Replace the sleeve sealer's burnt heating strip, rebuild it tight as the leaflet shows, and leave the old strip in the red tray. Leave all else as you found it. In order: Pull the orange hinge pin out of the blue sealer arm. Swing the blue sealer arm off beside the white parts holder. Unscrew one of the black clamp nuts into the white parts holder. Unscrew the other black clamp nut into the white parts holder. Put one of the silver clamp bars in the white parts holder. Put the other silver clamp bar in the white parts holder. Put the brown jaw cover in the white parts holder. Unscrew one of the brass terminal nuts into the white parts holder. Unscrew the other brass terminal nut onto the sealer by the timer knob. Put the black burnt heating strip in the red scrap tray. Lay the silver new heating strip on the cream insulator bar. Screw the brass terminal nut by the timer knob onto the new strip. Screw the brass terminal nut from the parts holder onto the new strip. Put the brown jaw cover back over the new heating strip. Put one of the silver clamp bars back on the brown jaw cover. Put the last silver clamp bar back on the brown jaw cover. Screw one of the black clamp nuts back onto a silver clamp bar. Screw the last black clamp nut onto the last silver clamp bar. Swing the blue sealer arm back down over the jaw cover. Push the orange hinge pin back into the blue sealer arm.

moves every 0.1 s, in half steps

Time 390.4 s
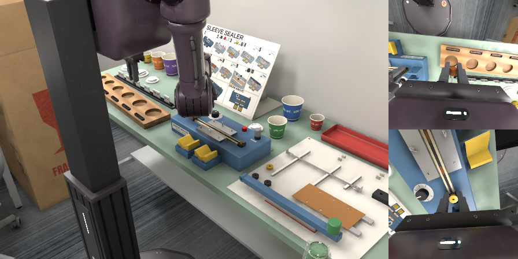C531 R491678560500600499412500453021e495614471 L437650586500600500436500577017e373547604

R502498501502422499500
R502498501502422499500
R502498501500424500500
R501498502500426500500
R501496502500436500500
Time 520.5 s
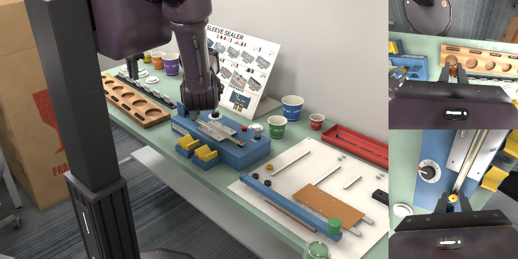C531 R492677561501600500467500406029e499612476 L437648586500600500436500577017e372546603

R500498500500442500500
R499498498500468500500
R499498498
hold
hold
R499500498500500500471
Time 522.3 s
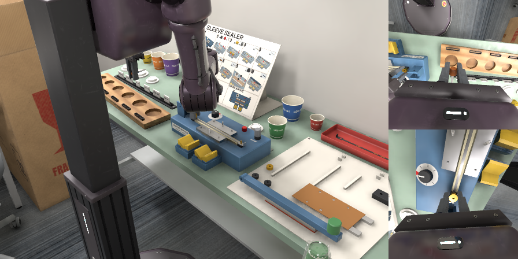C531 R492677560501600500442500418021e498613475 L437648586500600500436500577017e372546603

R498496494500574500500
R498498494502576499500
R498498494502576499500
R498498494500574500500
R496498495500572500500
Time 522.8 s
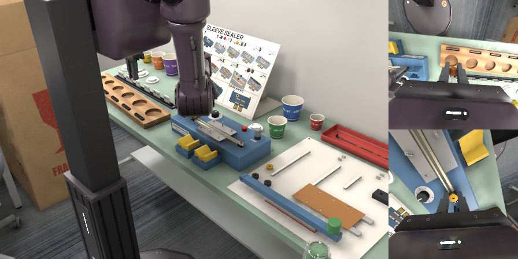C531 R491677560501600500403501476021e495614471 L437648586500600500436500577017e372546603

R496498495500562500500
R499498496500548500500
R499498496500526500500
hold
hold
R499498496500500500515
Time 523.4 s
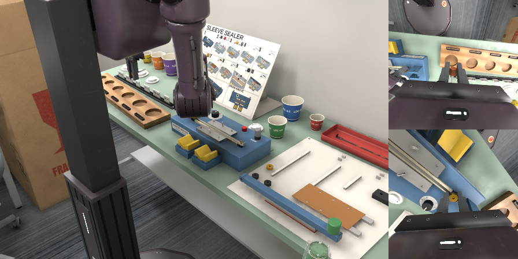C531 R491677560501600500400501506021e494614470 L437649586500600500436500577017e372546603

R499498496500500500508
hold
hold
hold
hold
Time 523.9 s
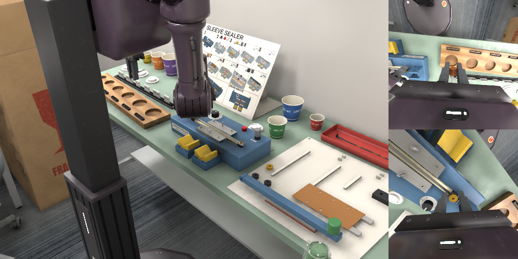C531 R491677559501600500400501506029e494614470 L437648586500600500436500577017e372546603

hold
hold
R501498498500476500500
R503498497500450500500
R504500499500428500500
R504500499500414500500
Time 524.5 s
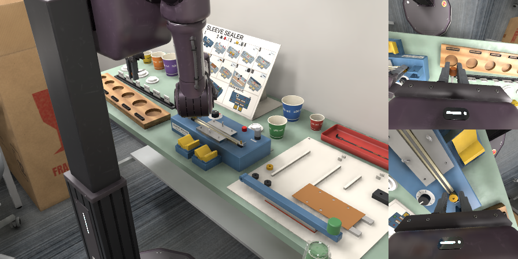C531 R491677560501600500402501481029e495614471 L437648586500600500436500577017e372546603

R504498499501408502500
R504498499501408502500
R502500499500408500500
R502500501500410500500e523492533
R502498499500424500500
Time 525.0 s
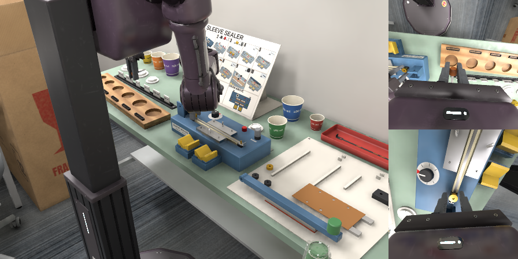C531 R492677560500600500460500408029e499612476 L437648586500600500436500577017e372546603

R502498499500442500500
R499498498500468500500
R499498498500490500500
R499498498
hold
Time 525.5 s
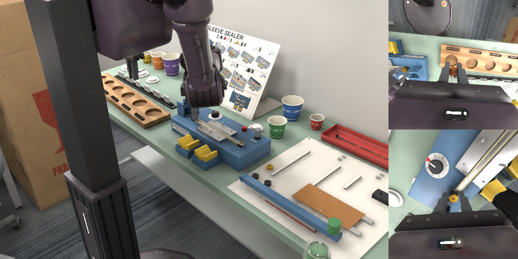C531 R492677561501600500488500401029e501612479 L437648586500600500436500577017e372546603

R499498498500500500471
hold
hold
hold
hold
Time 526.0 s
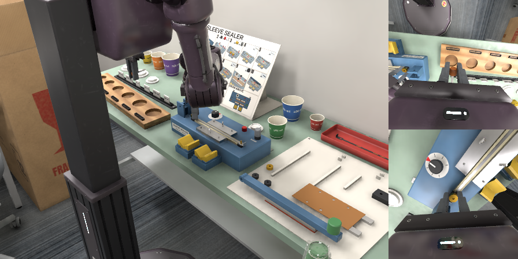C531 R492677561501600500488500401021e501612479 L437648586500600500436500577017e372546603

hold
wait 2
R501498496500520500500
R501498496500542500500
R499498496500558500500
R499498496500570500500
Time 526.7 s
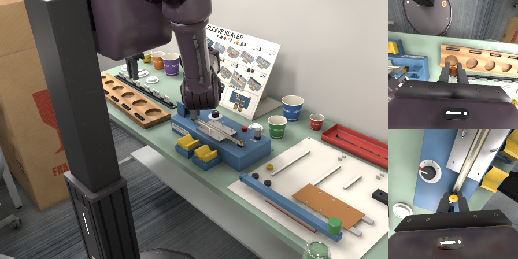C531 R492677560501600500455500411021e499612477 L436648586500600500436500577017e372546603

R499498496500574500500
R499498496502576499500
R499498496502576499500
R497498497502574499500
R497498497500574500500
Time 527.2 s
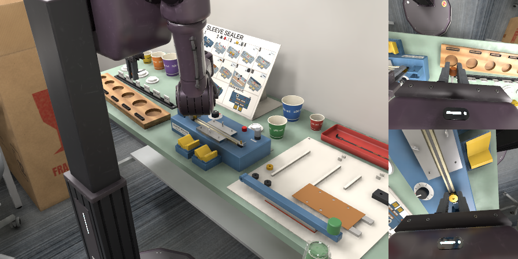C531 R491677560501600500407501463021e496613472 L437648586500600500436500577017e372547603

R497498497501572502500
R498498499502560501500
R498498499502546499500
R499498498500526500500
R499498498500508500500
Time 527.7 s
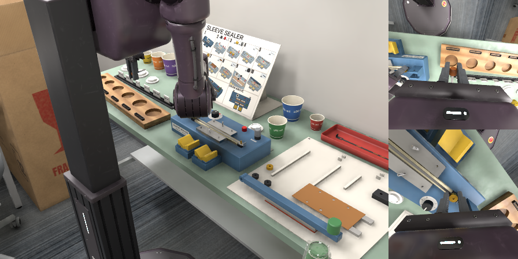C531 R491677560500600499400500506021e494614470 L437648586500600500436500577017e372547603

hold
hold
R499498498500498500515
R499498498500498500508
R499498498502500499500
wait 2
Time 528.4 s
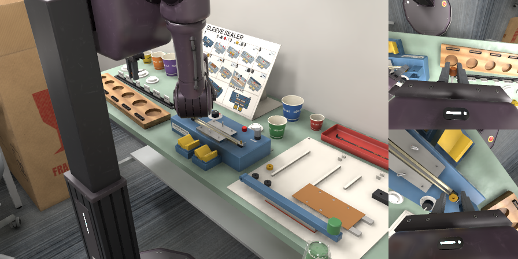C531 R491677560501600500400501506036e494614470 L437648586500600500436500577017e372546603

hold
hold
hold
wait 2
R501500498500476500500
R503500497500450500500
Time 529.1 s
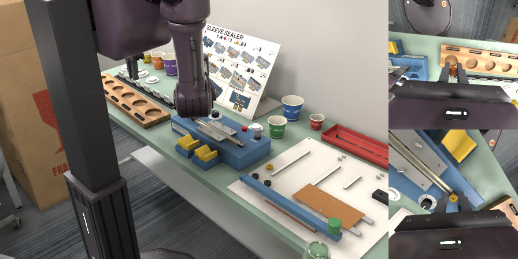C531 R491677560501600500400501493029e494614470 L437648586500600500436500577017e372547603

R504498499500428500500
R504498499500414500500
R504498501500408500500
R502498501500408500500
R502498499500408500500
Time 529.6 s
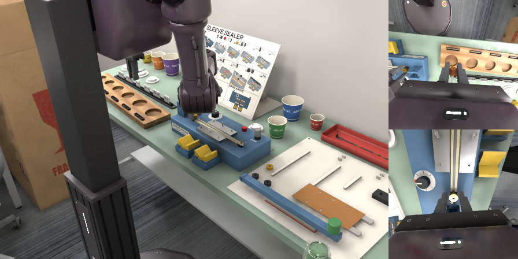C531 R492677560501600500438501422029e497613474 L437648586500600500436500577017e372547603

R502498499500410500500
R502498499498424501500
R502498499498442501500
R499498498500468500500
R499500498
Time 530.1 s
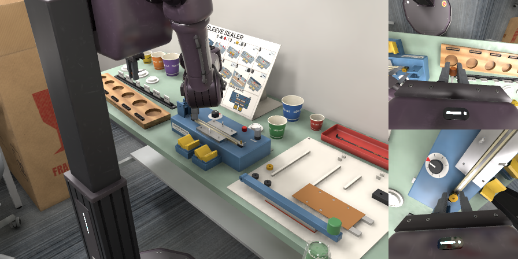C531 R492677561501600500487500401029e500612479 L437649586500600500436500577017e372546603

hold
hold
R499498496500500500471
hold
R499498498
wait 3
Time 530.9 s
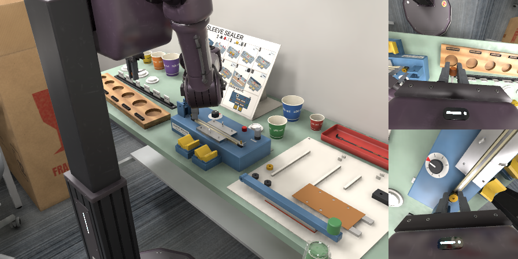C531 R492677561501600500487500401021e501612479 L437648586500600500436500577017e372546603

hold
hold
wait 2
R501498498500520500500
R499498496500540500500
R499498496500558500500
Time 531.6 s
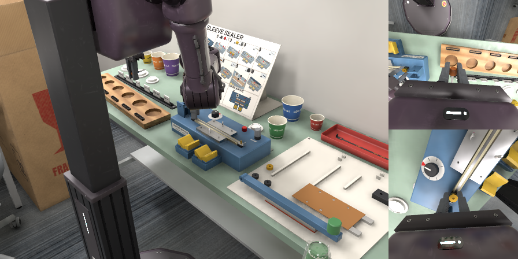C531 R492677560501600500467500405021e499612477 L437648586500600500436500577017e372546603

R499498496502570499500
R499498496502574499500
R498498494501574502500
R497498497501574502500
R497498497500574500500
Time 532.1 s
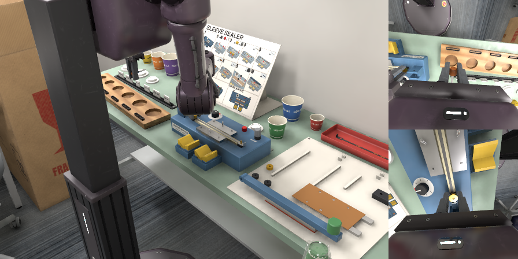C531 R491677560500600500413500450021e496613473 L437648586500600500436500577017e372547603

R497498497502576499500
R497500497502572499500
R497500497500562500500
R497500497500548500500
R499500496500526500500
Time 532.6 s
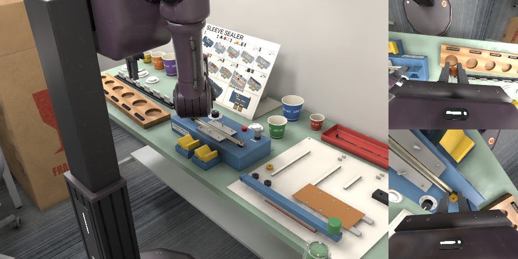C531 R491677560501600500400501505021e494614470 L437648586500600500436500577017e372547603

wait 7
R501500496500500500515
R501500496500500500508
hold
hold
hold
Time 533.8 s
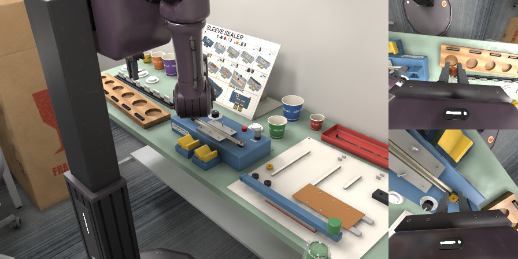C531 R491677560501600500400501506022e494614470 L437649586500600500436500577017e372547603

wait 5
R499498498
hold
R499498498
hold
R499498498
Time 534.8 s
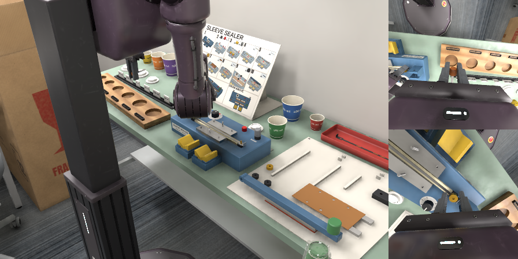C531 R491677559501600500400501506029e494614470 L437648586500600500436500577017e372547603

hold
R499498498500486500500
R501498498500464500500
R503500497500440500500
R504500499500422500500
